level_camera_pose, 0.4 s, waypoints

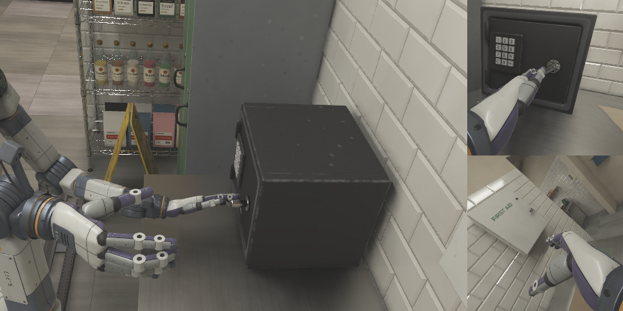R -57 470 488, 93 -1 38, 38 -4 -92, 96, tips 15 -12 123, 21 106 124, 4 106 125, -13 107 122, -28 104 102. L 47 901 913, 75 49 -45, -66 48 -58, 30, tips 56 -104 74, 27 -143 97, 4 -154 101, -18 -149 92, -40 -121 88. Base. Camera 963, 6 58 81, 99 -11 0
R486618372593499538538496408096t500500500i500500500m500500500r500500500l500500500 L512725478575549455434548442030t500500500i500500500m500500500r500500500l500500500 B500500500

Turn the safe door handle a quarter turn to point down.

R486618371593499538538497408096 L513725469573532440432528432025i500503504m500505506r500515516l500500499
